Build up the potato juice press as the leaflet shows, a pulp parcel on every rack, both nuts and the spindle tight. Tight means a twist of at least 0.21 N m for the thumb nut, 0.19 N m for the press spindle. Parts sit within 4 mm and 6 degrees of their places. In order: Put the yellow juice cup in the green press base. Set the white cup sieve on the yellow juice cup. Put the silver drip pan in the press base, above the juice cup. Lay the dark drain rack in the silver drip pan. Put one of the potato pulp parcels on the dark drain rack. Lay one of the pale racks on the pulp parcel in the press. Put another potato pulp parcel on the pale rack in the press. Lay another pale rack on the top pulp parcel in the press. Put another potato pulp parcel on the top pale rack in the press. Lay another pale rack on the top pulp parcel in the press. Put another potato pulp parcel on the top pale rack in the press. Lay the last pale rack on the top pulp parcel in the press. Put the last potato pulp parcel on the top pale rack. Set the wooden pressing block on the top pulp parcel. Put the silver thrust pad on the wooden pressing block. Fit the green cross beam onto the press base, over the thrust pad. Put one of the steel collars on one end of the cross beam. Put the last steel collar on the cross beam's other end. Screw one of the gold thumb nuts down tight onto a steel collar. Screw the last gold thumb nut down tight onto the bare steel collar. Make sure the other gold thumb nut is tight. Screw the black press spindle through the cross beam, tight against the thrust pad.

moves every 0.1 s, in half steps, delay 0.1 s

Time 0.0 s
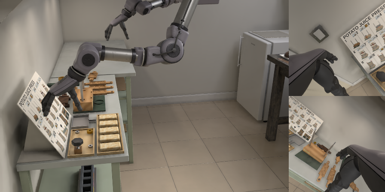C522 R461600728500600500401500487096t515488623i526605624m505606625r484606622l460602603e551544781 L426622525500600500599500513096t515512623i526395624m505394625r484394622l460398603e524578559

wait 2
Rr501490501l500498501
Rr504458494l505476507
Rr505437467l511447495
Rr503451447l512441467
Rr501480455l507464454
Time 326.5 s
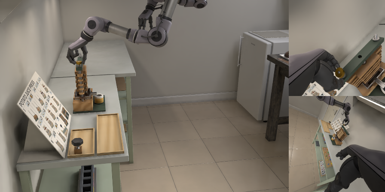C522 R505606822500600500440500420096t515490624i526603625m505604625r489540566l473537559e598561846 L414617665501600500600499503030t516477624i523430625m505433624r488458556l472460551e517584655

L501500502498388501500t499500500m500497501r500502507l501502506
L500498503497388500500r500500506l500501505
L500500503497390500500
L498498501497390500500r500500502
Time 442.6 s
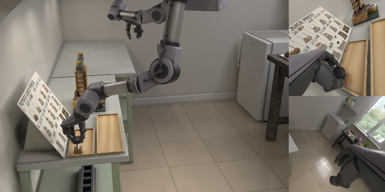C522 R484606765500600500586500550039t514520624i523574625m505573626r489540566l473538559e522561697 L428668558500600500579500439036t515478624i523427625m505427625r489460560l473462555e519589532

L470416500500476500500t503469490m500515495r500499497l500499498
L462426499500470500500
L456430498500466500500
L454430499500464500500r500499499l500499498
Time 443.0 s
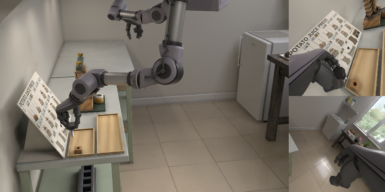C522 R484606765500600500586500550039t514520624i523574625m505573626r489540566l473538559e522561697 L422651558500600500588500452036t514478624i523427625m505427625r488459557l473461553e520588529

L454430499500464500500
L456434498500466500500
L456430498500464500500
L456430498500464500500
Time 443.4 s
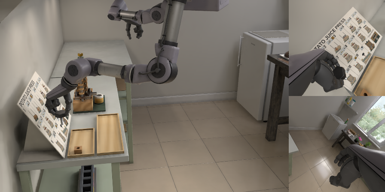C522 R484606765500600500586500550039t514520624i523574625m505573626r489540566l473538559e522561697 L413637557500600500597500476036t514478624i523427625m505427625r488458556l472461551e515588532

L456432498500464500500
L454432499499464498500
L454432499497466500500
L454430499498466501500
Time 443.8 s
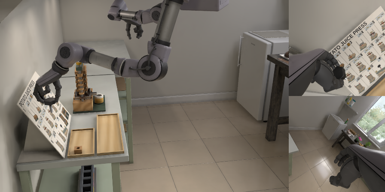C522 R484606765500600500586500550039t514520624i523574625m505573626r489540566l473538559e522561697 L404623556500600501600500502036t514478624i523427625m505427625r488458556l472461551e506587538

L456432498500464500500
L459436498499466498500
L464442499499470498500
L472456499500478500500
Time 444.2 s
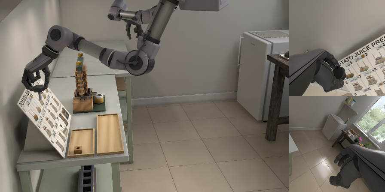C522 R484606765500600500586500550039t514520624i523574625m505573626r489540566l473538559e522561697 L394608556500600501596500528036t514478624i523427625m505427625r488458556l472461551e494584546

L484474499498486501500
L493488500
L498498501
hold
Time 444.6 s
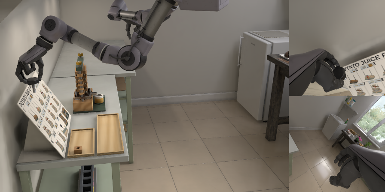C522 R484606765500600500586500550039t514520624i523574625m505573626r489540566l473538559e522561697 L390602556500600500592500538036t514478624i523427625m505427625r488458556l472461551e489581550

Lt505470490r500499500l500499500
hold
hold
hold
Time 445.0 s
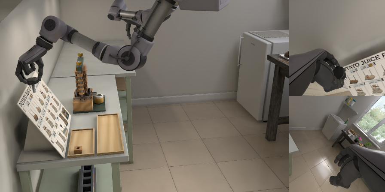C522 R484606765500600500586500550039t514520624i523574625m505573626r489540566l473538559e522561697 L390602556500600500592500538036t516478624i523427625m505427625r488457556l472460551e489581550

hold
B500498497
L499500498 B502492487
B503483472
B505473457
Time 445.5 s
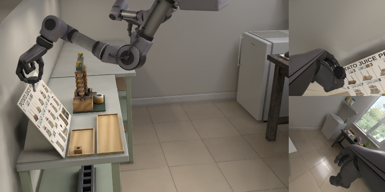C522 R488607768500600500588500548039t514520624i523574625m505573626r489540566l473538559e524561698 L389602561500600500593500536036t516478624i523427625m505427625r488457556l472460551e488581551

L504502505t502470490 B505465444
B506459435
B506455429
B507453425
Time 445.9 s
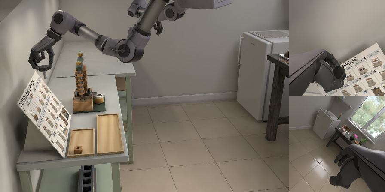C522 R522606793500600500594500533039t514520624i523574625m505573626r489540566l473538559e543561716 L390602606500600500598500520036t515478624i523427625m505427625r488457556l472460551e485581576

L501500502 B506454426
B506455428
B506460436
B505466446
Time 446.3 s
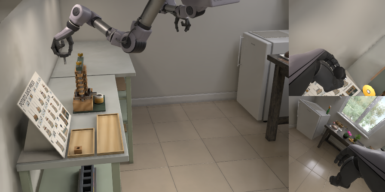C522 R570606816500600500599500512039t514520624i523574625m505573626r489540566l473538559e574561736 L401602661500600500600500499036t515478624i523427625m505427625r488457556l472460551e488581612

B504473456
B503482471
B502492486
hold
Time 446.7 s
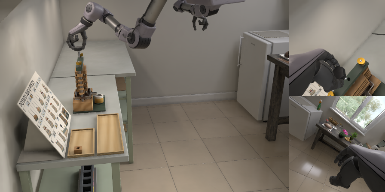C522 R597606824500600500600500501039t514520624i523574625m505573626r489540566l473538559e595561745 L412602689500600500599500487036t515478624i523427625m505427625r488457556l472460551e493581634

hold
hold
hold
hold
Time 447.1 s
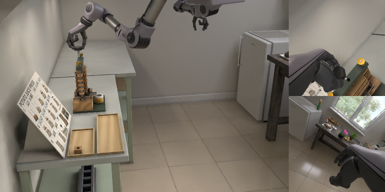C522 R596606823500600500600500501039t514520624i523574625m505573626r489540566l473538559e595561745 L411602688500600500599500487036t515478624i523427625m505427625r488457556l472460551e493581634

hold
L500510500
L501518502
L503524500501500502500
L501522502
